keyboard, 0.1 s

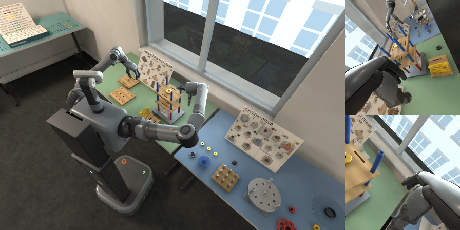R 169 903 886, 0 100 0, 46 0 89, 96, tips 17 -13 122, 29 106 123, 6 107 125, -18 107 121. L -278 900 1106, 2 100 0, -97 2 24, 33, tips 17 -22 123, 26 -71 125, 6 -71 125, -13 -40 67. Base. Camera 1207, 2 78 63, 100 -3 0

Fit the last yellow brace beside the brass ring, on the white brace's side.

L> d8 f13 s16 e3
